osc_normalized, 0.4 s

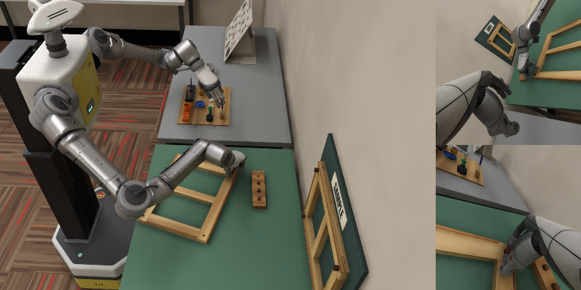R 683 -113 22, 0 4 -100, 61 79 3, 9, tips 17 33 122, 18 69 124, 7 48 70, -11 45 62. L 596 113 219, 30 7 -95, -62 78 -14, 63, tips 12 -11 134, 26 -91 136, 7 -90 135, -11 -43 71. Base. Camera 656 -1121 1137, -3 72 -69, 100 4 1

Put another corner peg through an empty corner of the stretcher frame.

[0.074, -0.099, 0.192, 0.000, 0.002, -0.041, 0.83, 0.000, 0.000, 0.000, 0.000, 0.000, 0.000, 0.000, -0.002, 0.048, 0.000, -0.006, 0.040, 0.000, 0.000, 0.000, 0.000, 0.000, 0.000, -0.23, 0.000, 0.000, 0.000, 0.000, 0.000, 0.000, 0.000, 0.000, 0.000, 0.000, 0.000, 0.000, 0.000, 0.000, 0.000]
